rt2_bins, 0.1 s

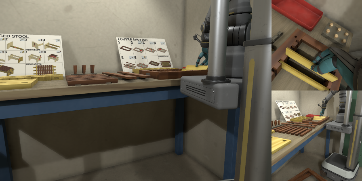R 396 -12 852, 15 57 -81, 14 -82 -55, 2, tips 13 31 104, 18 45 105, 3 46 105. Base. Camera -605 500 893, 98 -13 -17, -14 -99 -2

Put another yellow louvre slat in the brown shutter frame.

0 128 130 125 128 128 128 255 128 128 128 128 128 128 128 128 128 128 128 128
